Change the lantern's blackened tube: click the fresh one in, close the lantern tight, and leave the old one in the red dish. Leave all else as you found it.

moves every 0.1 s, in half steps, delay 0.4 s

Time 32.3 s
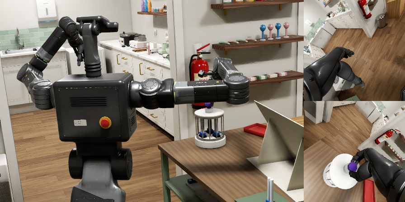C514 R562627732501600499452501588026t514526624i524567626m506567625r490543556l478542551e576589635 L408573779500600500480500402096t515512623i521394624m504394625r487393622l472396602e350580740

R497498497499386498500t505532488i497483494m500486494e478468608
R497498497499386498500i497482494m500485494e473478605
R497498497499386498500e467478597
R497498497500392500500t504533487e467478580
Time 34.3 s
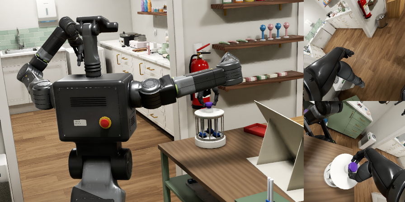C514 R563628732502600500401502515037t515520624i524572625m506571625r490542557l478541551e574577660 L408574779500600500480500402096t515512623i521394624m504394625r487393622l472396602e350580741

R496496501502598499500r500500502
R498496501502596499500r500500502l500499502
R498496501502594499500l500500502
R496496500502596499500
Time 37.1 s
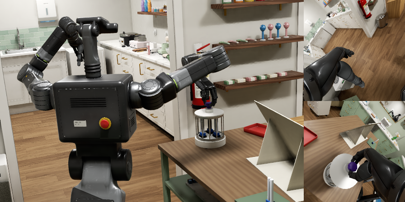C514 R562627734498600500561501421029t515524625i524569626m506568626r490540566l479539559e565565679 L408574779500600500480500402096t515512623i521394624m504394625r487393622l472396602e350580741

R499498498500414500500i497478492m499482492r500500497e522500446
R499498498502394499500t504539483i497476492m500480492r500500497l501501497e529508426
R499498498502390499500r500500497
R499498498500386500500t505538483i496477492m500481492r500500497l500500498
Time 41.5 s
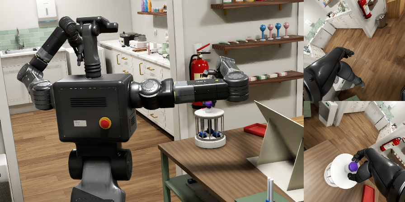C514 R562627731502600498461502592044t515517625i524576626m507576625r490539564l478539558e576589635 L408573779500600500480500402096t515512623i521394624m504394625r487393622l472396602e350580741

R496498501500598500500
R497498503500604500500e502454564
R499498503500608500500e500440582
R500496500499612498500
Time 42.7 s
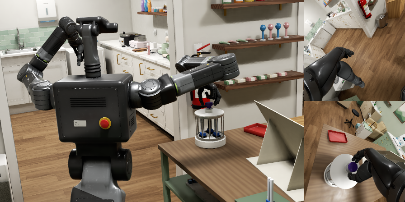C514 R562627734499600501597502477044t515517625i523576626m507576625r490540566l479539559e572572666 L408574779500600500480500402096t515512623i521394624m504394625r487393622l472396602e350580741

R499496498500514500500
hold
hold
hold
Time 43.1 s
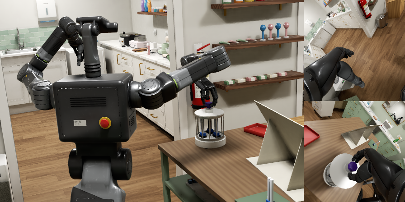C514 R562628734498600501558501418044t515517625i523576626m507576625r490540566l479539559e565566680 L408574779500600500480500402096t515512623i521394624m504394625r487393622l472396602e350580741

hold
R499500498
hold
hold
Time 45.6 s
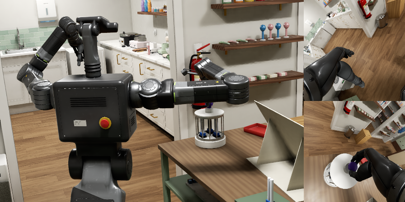C514 R561627732501600498531502595026t515527624i525568625m506568625r490541557l479540552e576589635 L408573779500600500480500402096t515512623i521394624m504394625r487393622l472396602e350580741

R497498499500400500500
R496498500500396500500
R496498500500390500500e498458587
R497498499500386500500e490456601
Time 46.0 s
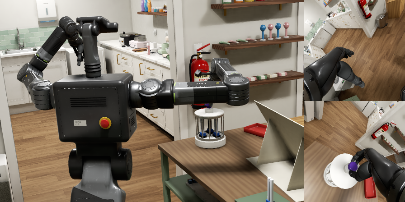C514 R562627732502600499455502589026t515527624i525568625m505568625r490542556l478542551e576588636 L408573779500600500480500402096t515512623i521394624m504394625r487393622l472396602e350580741

R497498499500386500500t504533486i496482494m500486494r500501500e483464605
R497498499500388500500t504533487e476474604
R496498500500390500500e472478597
R497498497499424498500t504534486i498481494
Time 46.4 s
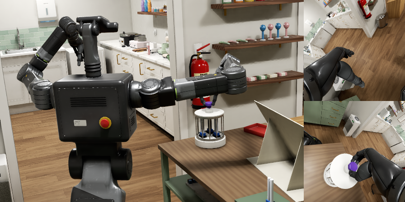C514 R563627732502600500405501530026t515526624i525567625m505567625r490542556l478542551e576580653 L408573779500600501480501402096t515512623i521394624m504394625r487393622l472396602e350580741

R497498497499468498500
hold
Rt502529489i497483495m501488496
Rt501522493i498487497m501492497
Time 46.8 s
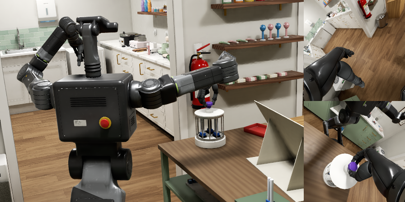C514 R563627733500600502407501463026t516526624i523568625m505567624r490543556l478542551e572576669 L408574779500600500480500402096t515512623i521394624m504394625r487393622l472396602e350580741

Rt501517495i498490497m501494498
R497496499t501514496i499491497m500495498
R497482499t500509498i499494498m500498499
R502464499500504500500t500506499i499495499m500499500
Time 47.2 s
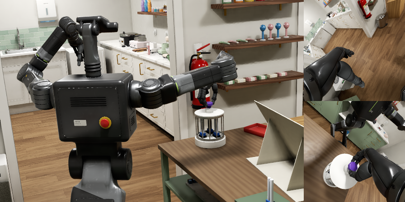C514 R564627733501600502410501457026t516526624i524568625m506568625r490543556l478542551e571576672 L408573779500600500480500402096t515512623i521394624m504394625r487393622l472396602e350580741

R526462505500514500500t500505499i499496499l500500501
R557470514500526500500t500504499i499497500m500499500r500500501
R580486522500540500500m500499500r500499502l501499502
R590500527500548500500r500499503l501499502
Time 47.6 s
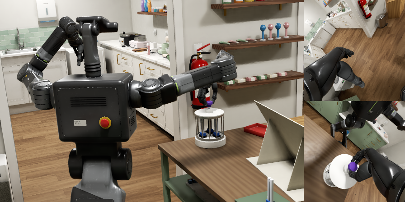C514 R564625733501600501410501457028t515525624i524568625m506568625r490543556l478542551e571576672 L408574779500600500480500402096t515512623i521394624m504394625r487393622l472396602e350580741

R584522523499552498500l501499502
R575540520499554498500t501504499r500499502
R557556514501552497500l500499501
R543566511501552497500e507528495
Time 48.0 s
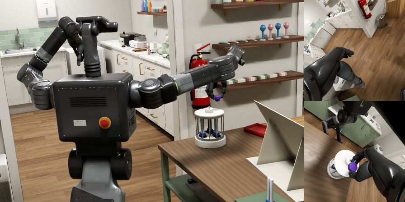C514 R577621736500600501402501479029t515524624i524569626m506569625r490542557l478541552e570575676 L408573779500600500480500402096t515512623i521394624m504394625r487393622l472396602e350580741

R535572506501554497500e517530472
R527578504501554497500
R519584503502554499500t501503500m500500499r500500501l501500501
R512584504502554499500
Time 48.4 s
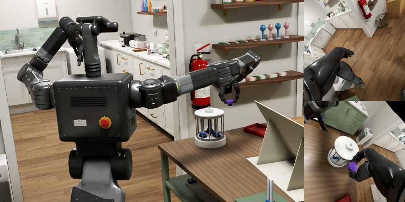C514 R591630740501600500401501517030t515524624i524569626m506569625r490541560l478540554e568581682 L408574779500600500480500402096t515512623i521394624m504394625r487393622l472396602e350580741

R507594502502552499500i500497499
R503598501502550499500i500498499
R500590500502542499500
R499574498502530499500
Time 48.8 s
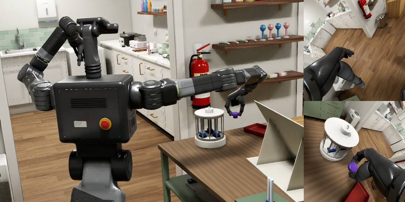C514 R597648741501600500416501554030t515524624i523568626m506569625r490541560l479540555e571587675 L408573779500600500480500402096t515512623i521394624m504394625r487393622l472396602e350581741

R497552499502518499500
R497534499
R497518497
Re499512498
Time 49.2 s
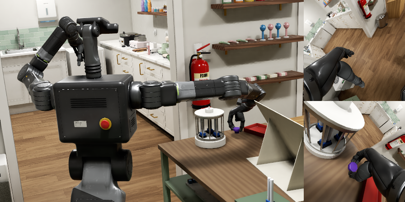C514 R598667742501600499438501578030t515524624i524569625m506570624r490541561l479540555e574594667 L408573779500600500480500402096t515512623i521394624m504394625r487393622l472396602e350581741

hold
hold
hold
hold
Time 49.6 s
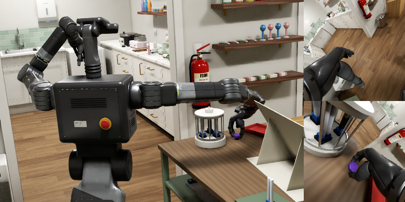C514 R598674742501600500442501581030t515524624i524569625m506570624r490541561l479540555e574598666 L408573779500600500480500402096t515512623i521394624m504394625r487393622l472396602e350580741

hold
Rt500501500i500499500
Rt500499500i500501500m500501500
R497494499500498500500t500499500
R497476499t500498500i500502500m500502500
R497454499500498500500t500497500i500503500m500503500
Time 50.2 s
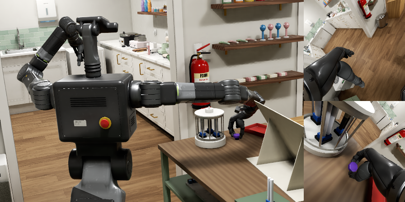C514 R598674741501600500442501581031t515524624i524569625m506570624r490541561l479540555e574598666 L408574779500600500480500402096t515512623i521394624m504394625r487393622l472396602e350580741

R497432499500488500500t500495500i500505500m500505500r500500501l500500501
R496414500500474500500t500490500i500510500m500510501r500500502l500500502
R493400498499462498500t500488500i500512500m500512501r500499503
R492396497500456500500r500499503l500500502
R490394495500452500500r500500502l500500502
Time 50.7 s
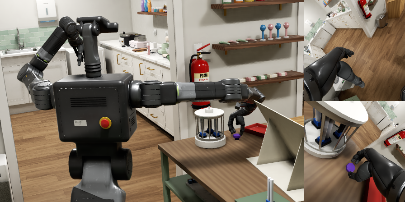C514 R598668741501600499440501580036t515521624i524572625m506573624r490541561l479540555e574597665 L408573779500600500480500402096t515512623i521394624m504394625r487393622l472396602e350580741

R483398496498448501500r500500502e480462557
R476402494498446501500l500500501e473458562
R468404491500446500500
R454414486500446500500l500499501
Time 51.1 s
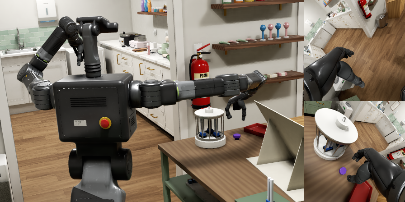C514 R597648741502600500420501560060t515509624i524584625m506585625r490540564l479540558e573591668 L408573779500600500480500402096t515512623i521394624m504394625r487393622l472396602e350580741

R437432482497448499500
R417458475497446499500
R404482469498448501500e514492464
R400498469499452503500e512498465
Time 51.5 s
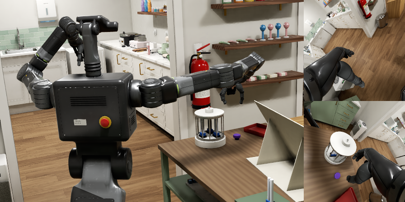C514 R593628740502600502403501525062t515508624i524585625m506585625r490540566l478540559e570583679 L408574779500600500480500402096t515512623i521394624m504394625r487393622l472396602e350580741

R403506472499456503500e508502476
R430522480499466503500
R461538489498478501500
R485528495501490502500
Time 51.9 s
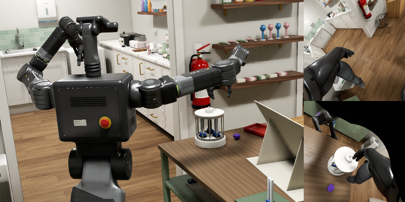C514 R576621736502600501401502487062t515508624i524585625m506585625r490540566l478539560e571579674 L408574779500600500480500402096t515512623i521394624m504394625r487393622l472396602e350580741

R494512496501496502500
hold
R497498497
hold
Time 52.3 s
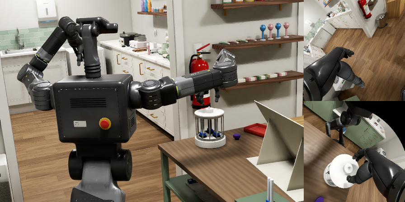C514 R564626733502600501406502466062t515508624i524585625m506585625r490540566l478539560e572581671 L408573779500600500480500402096t515512623i521394624m504394625r487393622l472396602e350581741

hold
hold
R499514498t500505500i500495500m500495500
R499530498
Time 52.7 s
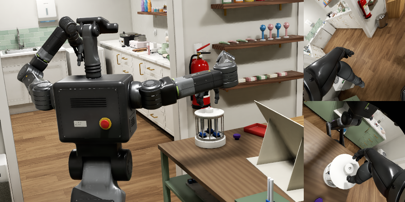C514 R563627732501600502406501465062t515508624i524585625m506585625r490540566l478539560e572581670 L408573779500600500480500402096t515512623i521394624m504394625r487393622l472396602e350581741

R499536498t500505500m500495500
R499532498t500504500i500498500
R497518497t500512499i499494500m500494499r500500498l501501498
Rt500501500i500499500m500499500r500500501l501500500
R497498499i500501500m500501500r500500501
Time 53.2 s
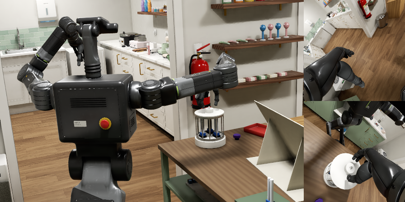C514 R563630732501600501406501465055t515511624i524581625m506582625r490540566l478539560e572583670 L408573779500600500480500402096t515512623i521394624m504394625r487393622l472396602e350581741

Rr500500501l500500501
hold
Rt500499500
hold
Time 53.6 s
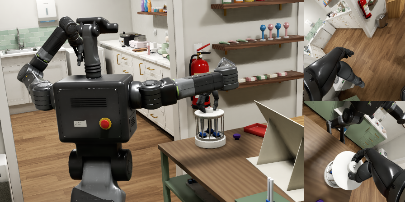C514 R564635732501600501406501465042t515520624i523577625m506577625r490540565l479539559e573584670 L408573779500600500480500402096t515512623i521394624m504394625r487393622l472396602e350581741

hold
R497496497
hold
R497496497
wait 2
Rt500503500i500497500m500497500
Rt500509500i500492500m500492500
R497496499t500504500i500498500m500498500
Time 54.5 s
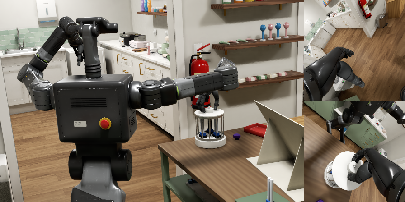C514 R563635732501600501406501465049t515515624i524579625m506579625r490540566l479539560e573584670 L408573779500600500480500402096t515512623i521394624m504394625r487393622l472396602e350581741

Rt501517497i499492499m500493498r500500498l500500498
Rt500499500i500496500m500496500r499500500l500499500
Ri500496500r500500501l500500501
Rt500511498i500495499m500496499r500501500l500501500
Rt502530491i499490497m500490496r500500497l500501498
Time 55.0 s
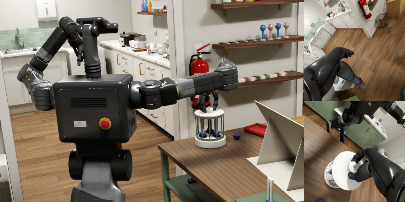C514 R564635732501600501406501465036t515522624i523573625m506573625r490540566l479539559e573584670 L408573779500600500480500402096t515512623i521394624m504394625r487393622l472396602e350581741

Rt504543482i498483494m500484493r500500497
Rt504539484i498483495r500500497l501500497
Rt504538485i498482495m499482493r500500497
Rt503535486m499483494l501501498
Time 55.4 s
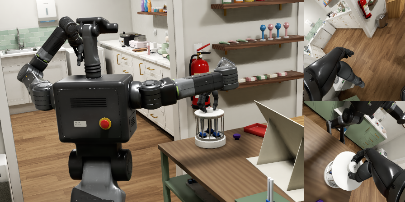C514 R563635732501600501406501465033t515522624i524570625m506571625r490541566l479540559e573584670 L408573779500600500480500402096t515512623i521394624m504394625r487393622l472396602e350581741

R497492497t503532488i498484496m499485495r500500497l500500498
R497476497t503529491i498487497m500487496l500500498
R497456499t502525492i498489497m500488496r500501497l500500498
R497442499t502523494i498490498m500490497r500501497l500501498
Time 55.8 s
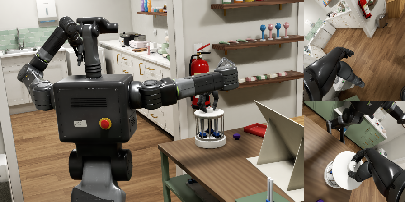C514 R564635732501600501406501465031t516524624i524570625m506571625r490540562l479540556e573584670 L408573779500600500480500402096t515512623i521394624m504394625r487393622l472396602e350581741

R495436493t502520495i498491498l500501498e497476499
R487446467499504498500t502520495m499491497r500501498e507482469
R477460436499506498500t502519495i499491498l500501499e517498435
R470478407500510500500t502520495m500491497r500501499e523514405
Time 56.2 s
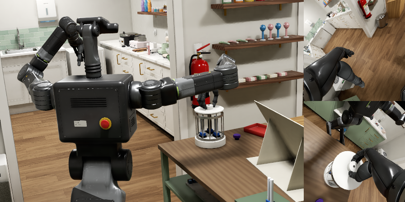C514 R564629732501600502406501465032t515524624i524570625m506571625r490541558l479540553e573583670 L408574779500600500480500402096t515512623i521394624m504394625r487393622l472396602e350581741

R465490395501512502500t502522494i499490498m500490497r499501499
R463500390501514502500t502524493i499489497m500489496
R463508394498514501500
R465532406498514501500t502523493r500501500
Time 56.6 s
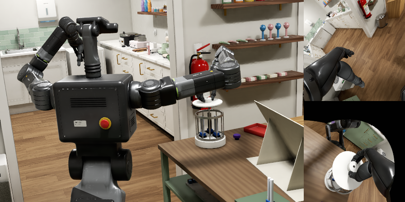C514 R560619724502600501405502468032t516524624i523571625m506571625r490542556l478542551e574580663 L408573779500600500480500402096t515512623i521394624m504394625r487393622l472396602e350580741

R471560421498514501500e487542406
R480584443499516503500e483538423
R485600461499516503500e484528438
R490606474500514500500e486514454
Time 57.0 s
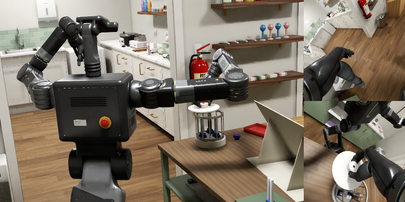C514 R553621701502600502403502477032t516524624i524570625m506571625r489543556l478542551e576587639 L408573779500600500480500402096t515512623i521394624m504394625r487393622l472396602e350580741

R493608481500514500500e489508468
R493606488500512500500e493504483
R494602491500510500500
R497586497502508499500
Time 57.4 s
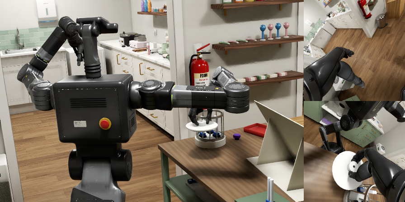C514 R549640690501600501401501488032t516524624i524570625m506571625r490543556l478542551e573594623 L408573779500600500480501402096t515512623i521394624m504394625r487393622l472396602e350581741

R497570499502506499500
R498546501502504499500
R498530501
R498514501
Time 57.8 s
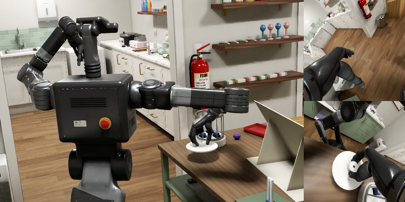C514 R548663687501600500400501497032t516524624i524570625m506571625r490543556l478542551e572595619 L408573779500600500480501402096t515512623i521394624m504394625r487393622l472396602e350580741

hold
hold
hold
hold
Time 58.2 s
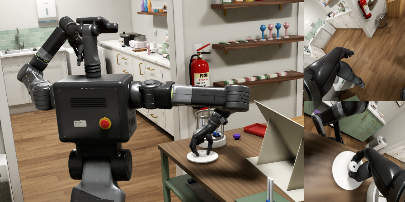C514 R548673687501600501400501499032t516524624i524570625m506571625r490543556l478542551e573594622 L408573779500600500480500402096t515512623i521394624m504394625r487393622l472396602e350580741

hold
R499496503
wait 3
Rt501512497i499494499m500494498
Rt500501500i500499500m500499500
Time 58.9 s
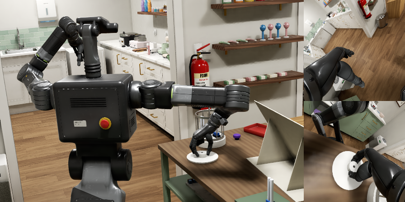C514 R548673688501600501400501499032t516524624i524570625m506571625r490543556l478542551e573594622 L408573779500600500480500402096t515512623i521394624m504394625r487393622l472396602e350580741

R497498499500498500500t500499500i500501500m500501500
R497494499t500499500i500502500m500502500
R498480501t500499500i500502500m500502500
R496462501500502500500t500498500i500503500m500503500
R496448500t500491500i500508500m500508500r500498503l501498502
R497446499r500497504l500499503
